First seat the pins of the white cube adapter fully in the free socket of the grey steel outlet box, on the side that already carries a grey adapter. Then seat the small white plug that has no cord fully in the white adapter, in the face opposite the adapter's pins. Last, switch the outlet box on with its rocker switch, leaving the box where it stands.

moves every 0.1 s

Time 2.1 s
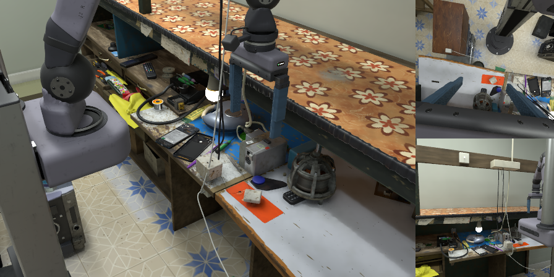C532 R528615446500600500444499583128e458514443

hold
R500497500
R500490500e500491500
R500482500e500482500
R500477500e500478500
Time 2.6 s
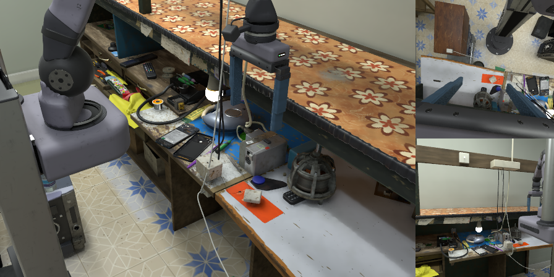C532 R528609446500600500444499583128e458510443

R500476500e499479500
R500477500e499480500
R500482500e501481500
R500490500e503483500
hold
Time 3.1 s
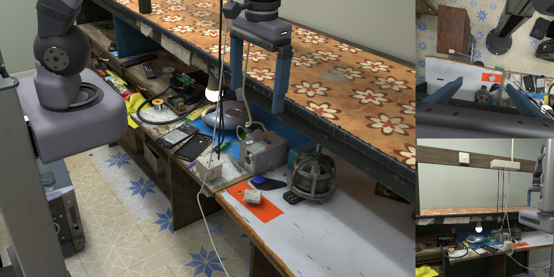C532 R528600446500600500444499583128e458499443

hold
hold
hold
R500499500
R498505503500500499482
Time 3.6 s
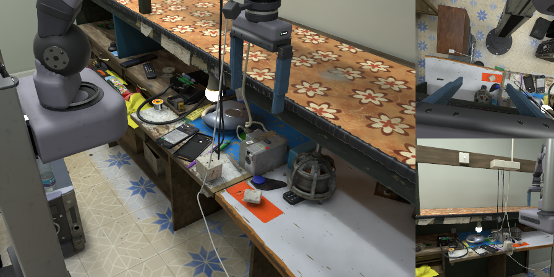C532 R528600446500600500444500583128e458499443

R494517508500500498500
R489530515500499497469
R485540520501499496500
R482546523501499495485
R482548524501499494500
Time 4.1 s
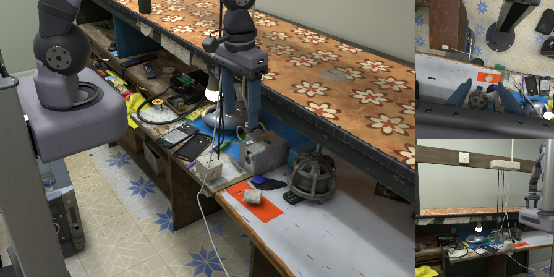C532 R521620456507600501443503582075e458499445

R482547525502499494500
R481546525503499494500
R480546526504499494500
R479545528505499493500
R478543530506500492500
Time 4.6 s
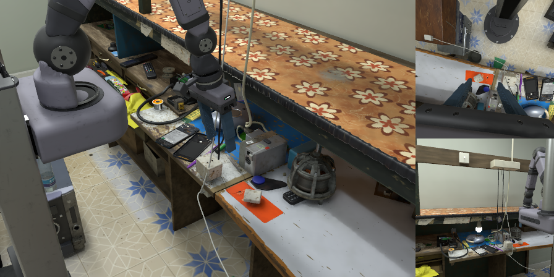C532 R510645470519598507442505582075e467504454

R478541531505501492500
R476539534504502493500
R474536538503503493500
R475530538501506491500
R476523536499509490500
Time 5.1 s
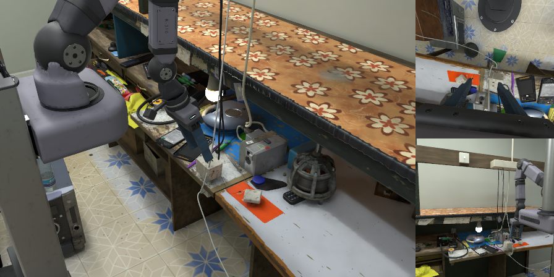C532 R497665488535594507450512586075e473520479

R480515532498513489500
R485508528499517489500
R490505524501522491500
R495504520503526492500
R500503515504528493500
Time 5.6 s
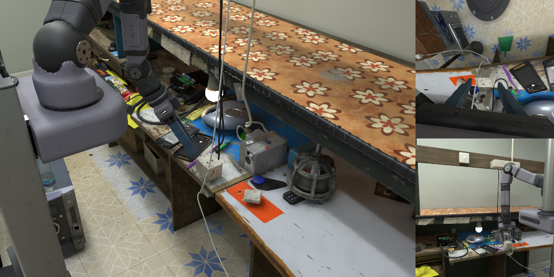C532 R491669501551585490490518598075e453531502

R505503511505528495500
R508503508506528496500
R509502506506529497500
R510502505506529499500
R510502505507529501500
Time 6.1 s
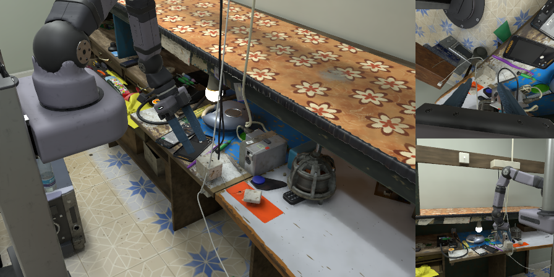C532 R495670505547584473539508592075e454536505

R509502505508529502500
R509501504508528502500
R508501503507525503500
R506501503505519503500
R503501502503512502500
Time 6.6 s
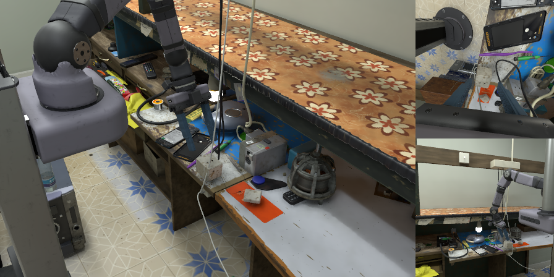C532 R499671507528590465578500563075e463538502

hold
R500500500
hold
hold
R504513493
R507525486500501501500
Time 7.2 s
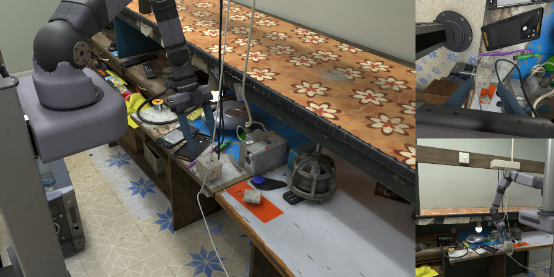C532 R500673506526590465580500560075e465540502

R508529483
R509527485500501500500
R507524488
R505520491
R503511496
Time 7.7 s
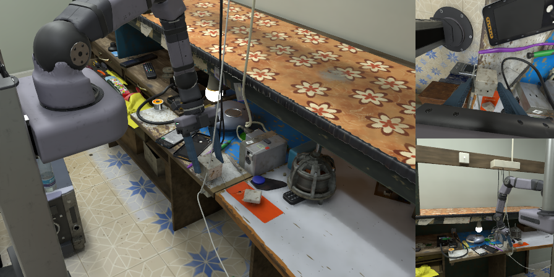C532 R504687499524590464581501558075e471551502

R501504499
R500500500
R500500500500500500460
R500500500500500500460
R500500500500500500460
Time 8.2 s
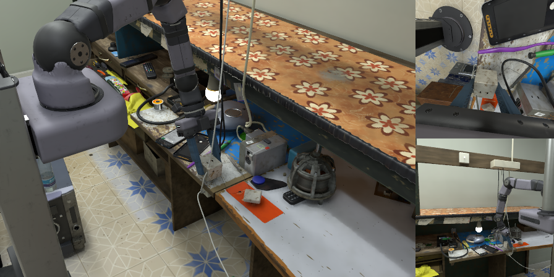C532 R504688499524590465581501558054e472552502

R499500499500500500490
R500499500500500500490
R500499500500500500490
hold
hold
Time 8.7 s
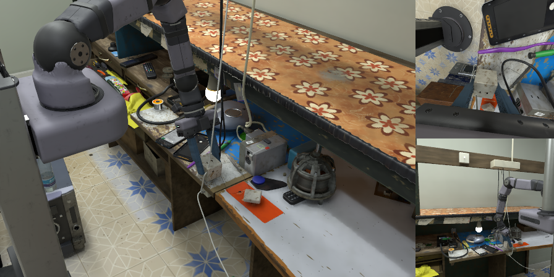C532 R504688499525590465581501559054e472552502

hold
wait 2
R498498503500497500500
R496497507500493500500
R494495512499489499500
R494494513498485499500
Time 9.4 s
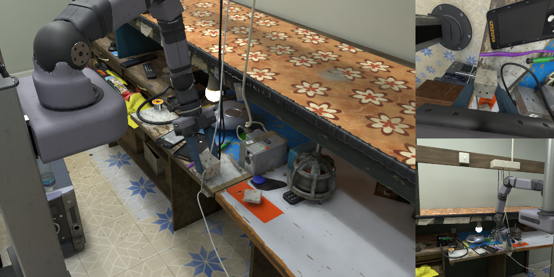C532 R502687501528590468575500566054e469550503

R495494509498482499500
R498495506498479498500
R500496506499477497500
R500496506499477497500
R499496506499477497500
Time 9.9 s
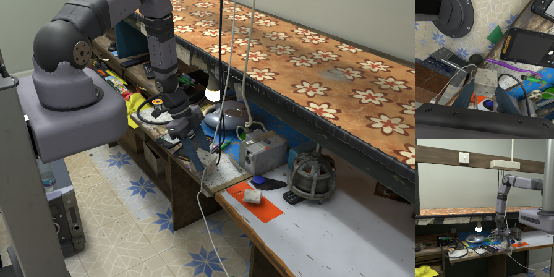C532 R501687504541589481545499589054e465548505

R499496505498477497500
R500495505498477496500
R499496506498476496500
R500496507499476496500
R501495507499478496500
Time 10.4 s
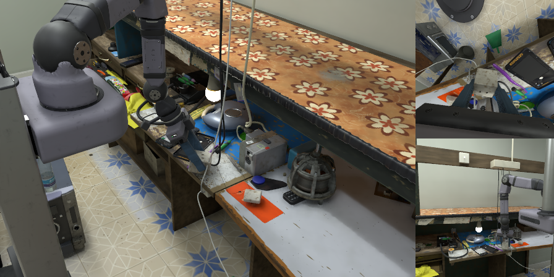C532 R499687506547588499503500600054e464548505

R502494507500486496500
R504493507500494496500
hold
R506494506
hold
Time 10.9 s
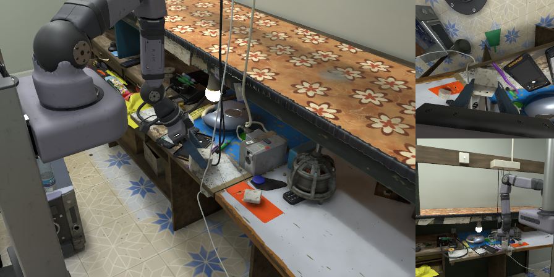C532 R500686508550587505491500600054e464547505

hold
hold
hold
hold
hold
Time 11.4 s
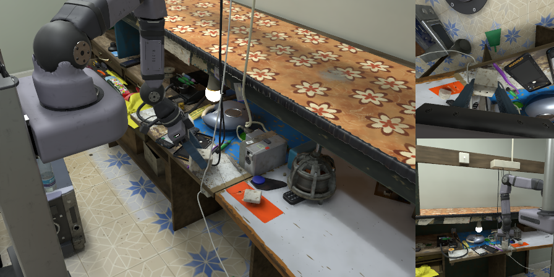C532 R500686508550586505491500600054e464547505

hold
hold
hold
R500501500500499497500
R501502500500499494500
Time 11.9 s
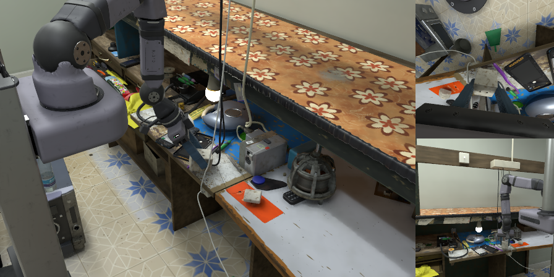C532 R500686508551586505490500600054e463548506

R501502500501500493500
R501502500501500493500
R501502500500499492500
R500501501500499493500
R500501500500500496500
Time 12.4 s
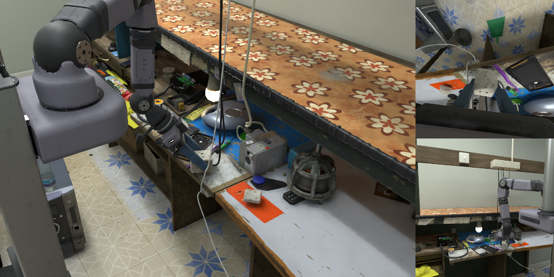C532 R500687508562578506489501599054e458555510

R500501500500500499540
R501501500500500500540
R501501500500500500540
R500500500500500500517
hold
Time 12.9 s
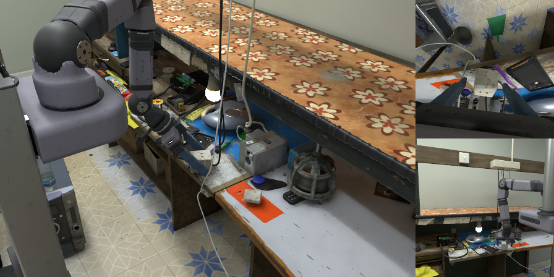C532 R500687508564577506489501599106e457556510

hold
hold
hold
hold
R500500500500506498500
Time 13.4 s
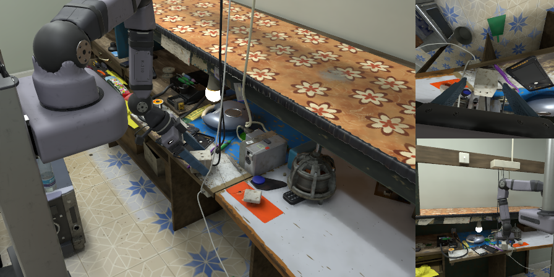C532 R500687508564577506489501599106e457556510

R501500500500514497500
R500501500499520496500
R499501500498523494500
R498501500498525494500
R498500499498526494500
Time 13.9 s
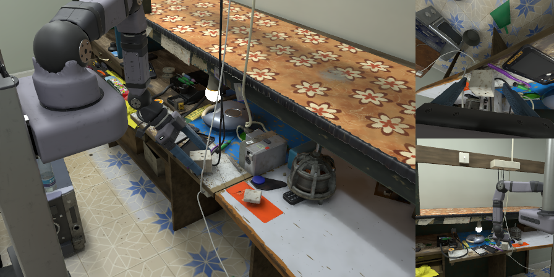C532 R500687508568571480526503597106e449561514

R498500498498526494500
R497500498498526494500
R496500499499525494500
R496500499499524495500
R497500499499515497500
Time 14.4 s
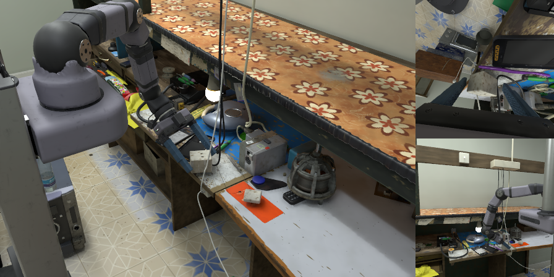C532 R498687508557562447568500573106e449574514

hold
hold
hold
hold
hold
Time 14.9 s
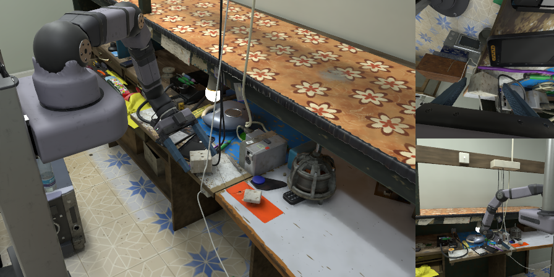C532 R498687508556561444571500571106e449575514

hold
hold
hold
hold
hold
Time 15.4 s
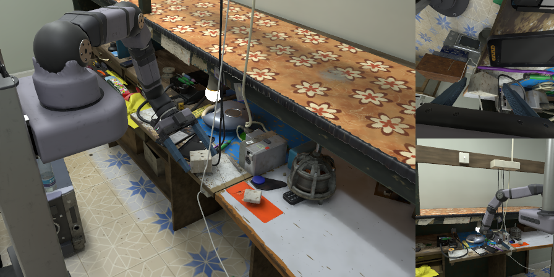C532 R498687508556561444571500571106e449575514

hold
hold
hold
hold
hold
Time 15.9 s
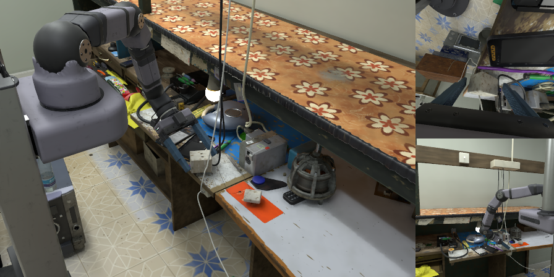C532 R498687508556561444571500571106e449575514

hold
hold
hold
hold
hold
hold
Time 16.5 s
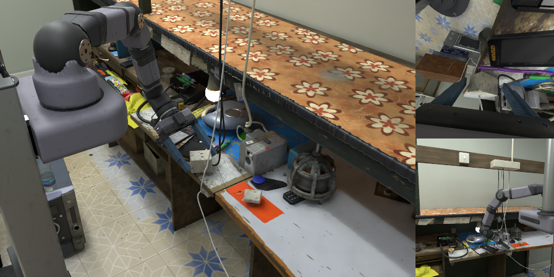C532 R498687508556561444571500571106e449575514

R499500499499500500500
R499499498498500501460
R499499498498500501460
R499500499500501500460
R499500500500501500490
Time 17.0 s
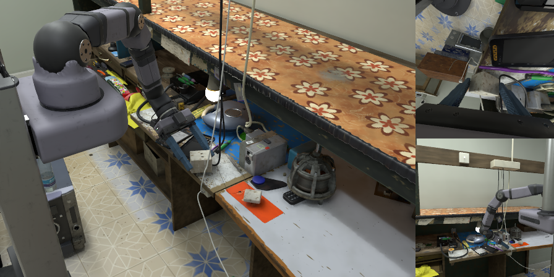C532 R497687507555561443571502570085e449576514

R500500501500500500490
R501500500500500500490
R500500500
hold
hold
R500500500
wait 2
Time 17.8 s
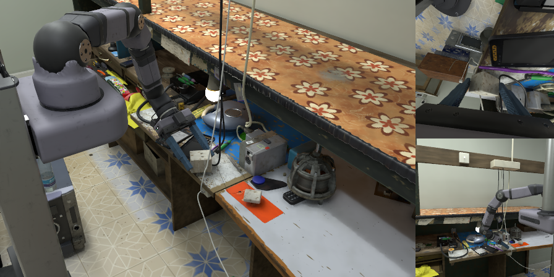C532 R497687507555561443571502570085e449576514

R497493505499499500500
R495486510498498501500
R496486513493493503500
R499490514487488506500
R501494515483484508500
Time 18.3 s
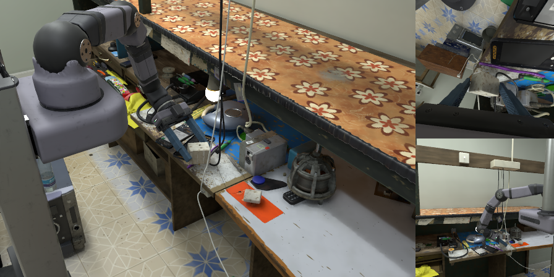C532 R496682512557559443565510575085e446576514

R503496515481482508500
R503497515481481508500
R503497515481481509500
R503497515481482509500
R503497516481481509500
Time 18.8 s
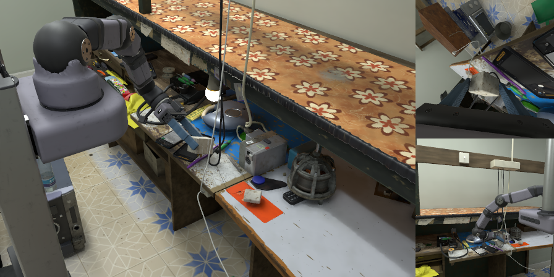C532 R498680521568549445529551581085e442585514

R503497516481481509500
R503498516481481509500
R504498516481482509500
R504498517481482508500
R507498516481481508500
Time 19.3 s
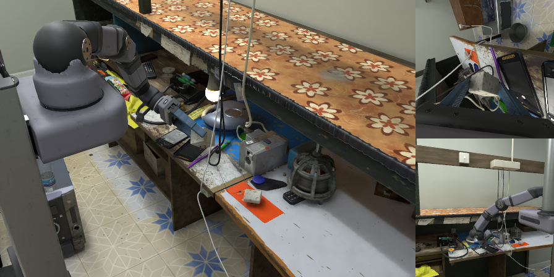C532 R500679529576544453495577564085e439591513

R510499514481481509500
R513499515481481510500
R514500514481482509500
R514500513481482509500
R514499513481481509500
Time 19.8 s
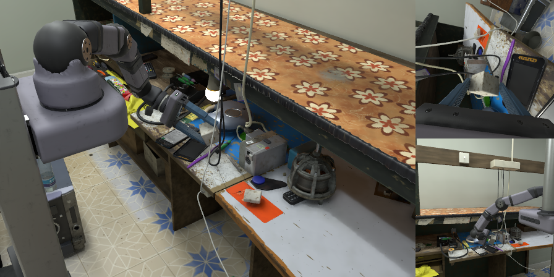C532 R507679537584544467461590520085e440589513

R514499514481481509500
R514500513481482509500
R514500513482482509500
R514500510483483508500
R516500499487488506500
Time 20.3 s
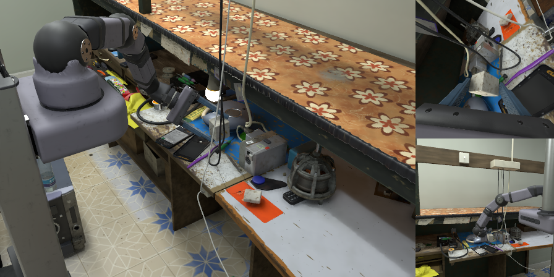C532 R514679544585549479447582478085e445582514

R518501486493493503500
R517501478497497501500
R513501475499499501500
R507501484
hold
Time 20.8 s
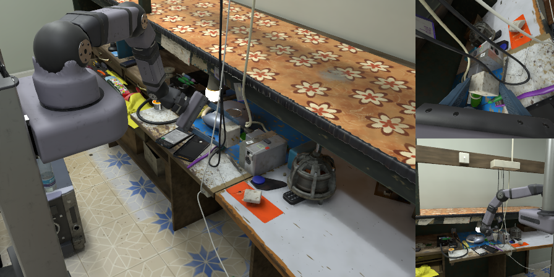C532 R522679535584551482446576464085e452575513

R500499500
hold
hold
hold
hold
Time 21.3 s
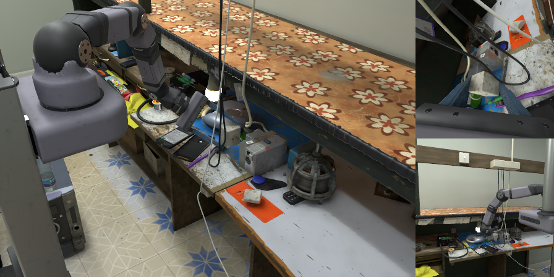C532 R522679535584551482446576464085e452575513

hold
hold
hold
hold
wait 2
R504503495500500499500
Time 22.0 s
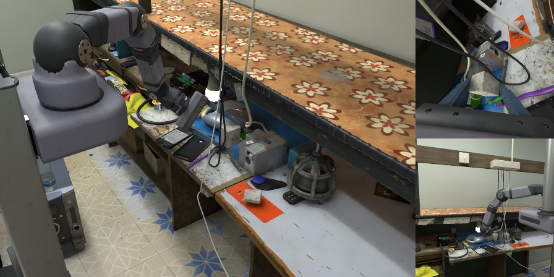C532 R522679535584551482446576464085e452575513

R509505490499499499500
R511507488
R510507487
R509507487
R508505490
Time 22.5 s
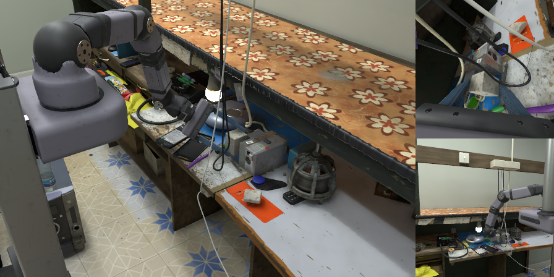C532 R528683528585550482447576463085e456577512

R505503494
hold
hold
R500500500
hold
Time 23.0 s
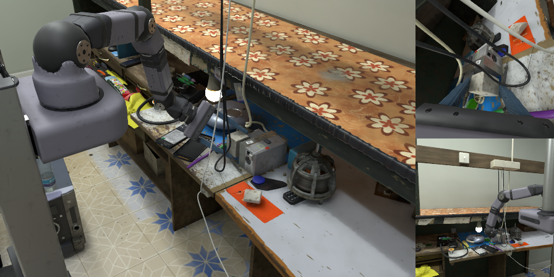C532 R528683527585550482447576463085e457577511

hold
hold
R501500499500501499500
R503500498
R503500498
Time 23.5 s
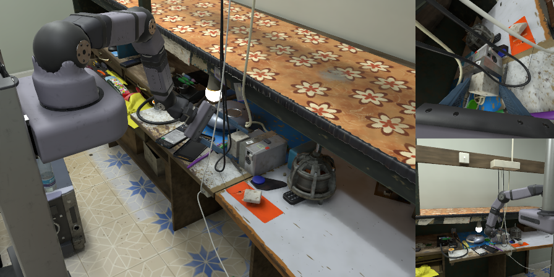C532 R529683527585550481447577464085e457578511

R502500497
R502500497
R502500498
R501500498500498500500
R501500497500496500500
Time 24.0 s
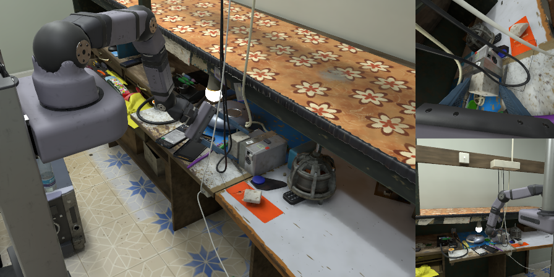C532 R529683526585550484448577463085e458577511

R501500497500495500500
R501500497500495500500
R502500498500501500500
R504500498500507499500
R505500499499509499500
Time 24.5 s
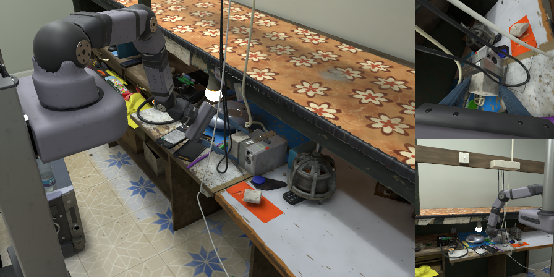C532 R530683525585550483447577464085e458576511

R504500499499508500500
R503500498500501500500
R501500497500494499500
R501500496500491499500
R501500496500493500500
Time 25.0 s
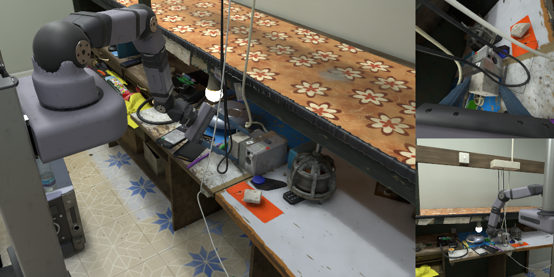C532 R529683525586550487449577461085e459576511

R502500497500499500500
R504500499499506500500
R505500499499509500500
R504500499500508500500
R502500499500501499500
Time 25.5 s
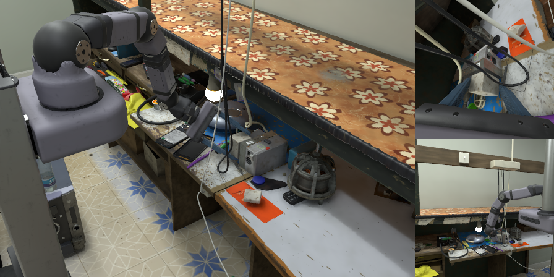C532 R530683525584550479445576466085e459578510

R501500498500495499500
R500500497500492500500
R500500498500492500500
R501501499500499500500
R502501501500507500500
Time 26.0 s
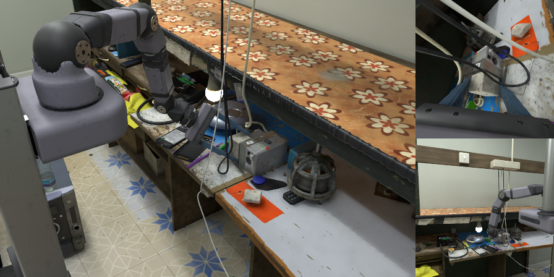C532 R530683524585550485448577462085e459575511

R502501501500507500500
hold
hold
hold
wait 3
R500501500500500500514
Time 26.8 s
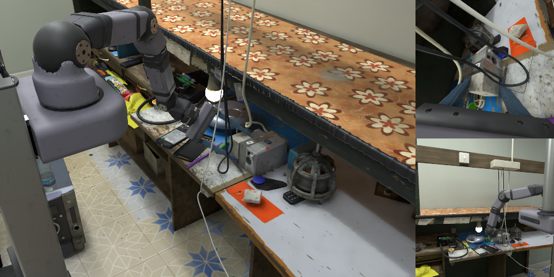C532 R530683525585550481447577464085e459577510

R500501500500500500510
R500502500
hold
R498501500
R493497501
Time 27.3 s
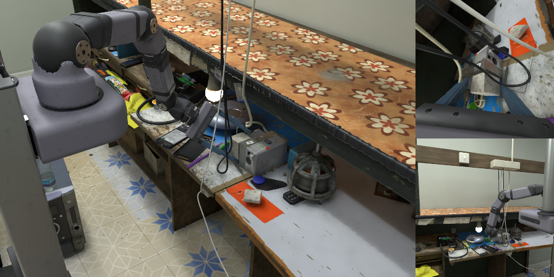C532 R530683525585550481447577464094e458577511

R486492503
R481485504501500500500
R480481505504502500504
R485484503510505501500
R492487503516508502500
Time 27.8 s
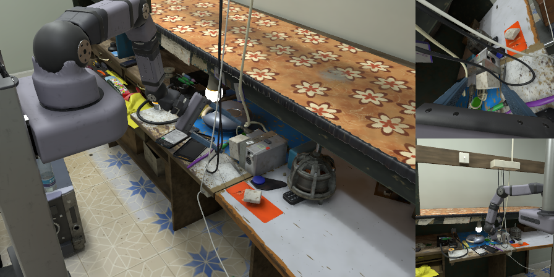C532 R521676527584552482445579472099e453567513

R497489502521511503500
R499490502523512503500
R499491501523512503500
R500493501523512503500
R504496501524511503500
